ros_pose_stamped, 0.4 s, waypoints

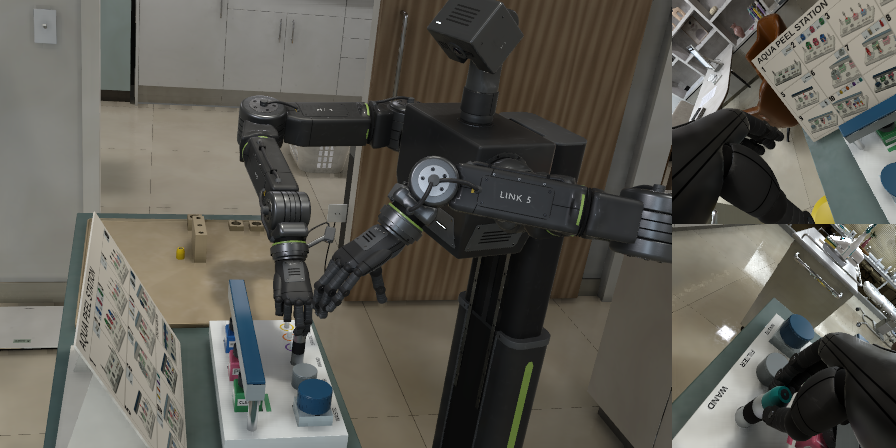R 421 119 113, -7 0 -100, 22 98 -2, 10, tips 13 25 104, 19 49 105, 6 47 104, -9 36 47, -18 35 43. L 452 344 290, 0 0 -100, -100 0 0, 81, tips 13 10 103, 18 -89 104, 3 -90 105, -11 -90 102, -24 -88 86. Base. Camera 941 1240 836, -42 -82 -39, -91 41 11
right_pose: {position: {x: 0.4207, y: 0.1195, z: 0.1129}, orientation: {x: -0.108, y: -0.994, z: 0.005, w: 0.032}}
right_gripper: {position: 0.0103}
right_thumb: {thumb_x: 0.0131, thumb_y: 0.0253, thumb_z: 0.1040}
right_index: {index_x: 0.0192, index_y: 0.0491, index_z: 0.1055}
right_middle: {middle_x: 0.0058, middle_y: 0.0473, middle_z: 0.1040}
right_ring: {ring_x: -0.0089, ring_y: 0.0356, ring_z: 0.0471}
right_little: {little_x: -0.0185, little_y: 0.0352, little_z: 0.0427}
left_pose: {position: {x: 0.4521, y: 0.3440, z: 0.2898}, orientation: {x: 0.707, y: -0.707, z: 0.000, w: 0.001}}
left_gripper: {position: 0.0806}
left_thumb: {thumb_x: 0.0126, thumb_y: 0.0103, thumb_z: 0.1033}
left_index: {index_x: 0.0177, index_y: -0.0890, index_z: 0.1043}
left_middle: {middle_x: 0.0033, middle_y: -0.0895, middle_z: 0.1053}
left_ring: {ring_x: -0.0106, ring_y: -0.0901, ring_z: 0.1021}
left_little: {little_x: -0.0237, little_y: -0.0879, little_z: 0.0857}
base: {forward: 0.0000, left: 0.0000, turn_left: 0.000}

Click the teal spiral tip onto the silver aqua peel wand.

right_pose: {position: {x: 0.4213, y: 0.1207, z: 0.1186}, orientation: {x: -0.108, y: -0.993, z: 0.008, w: 0.034}}
right_gripper: {position: 0.0000}
right_thumb: {thumb_x: 0.0160, thumb_y: 0.0445, thumb_z: 0.0971}
right_index: {index_x: 0.0172, index_y: 0.0362, index_z: 0.1005}
right_middle: {middle_x: 0.0051, middle_y: 0.0398, middle_z: 0.1008}
right_ring: {ring_x: -0.0090, ring_y: 0.0358, ring_z: 0.0470}
right_little: {little_x: -0.0181, little_y: 0.0352, little_z: 0.0426}
left_pose: {position: {x: 0.4536, y: 0.3445, z: 0.2892}, orientation: {x: 0.707, y: -0.707, z: 0.000, w: 0.001}}
base: {forward: 0.0001, left: 0.0001, turn_left: 0.000}
